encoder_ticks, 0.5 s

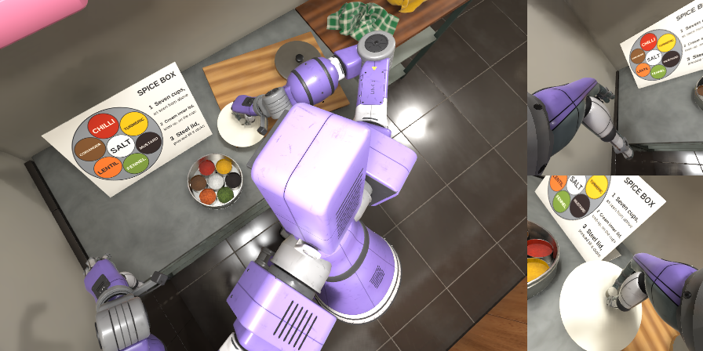R joints 116 75 -107 135 -140 61 -108, 438 -231 110, 0 0 -100, 100 7 0, 6, tips 15 32 125, 15 62 126, 6 45 63, -10 43 57. L joints 48 83 15 134 83 -93 42, 391 317 325, 0 0 -100, -100 0 0, 96, tips 15 12 123, 21 -106 124, 4 -106 125, -13 -107 122. Torso joints 408. Base. Camera 180 131 1060, 9 -24 -97, -84 -54 5
3363,2898,830,3582,453,2737,815,6,15,32,125,15,62,126,6,45,63,-10,43,57,2593,2992,2214,3574,2997,992,2526,96,15,12,123,21,-106,124,4,-106,125,-13,-107,122,408,0,0,2048

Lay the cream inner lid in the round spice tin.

3342,2770,853,3635,421,2850,940,0,16,41,122,17,52,123,6,45,63,-10,43,57,2594,2992,2215,3573,2998,992,2526,96,15,12,123,21,-106,124,4,-106,125,-13,-107,122,408,0,0,2048
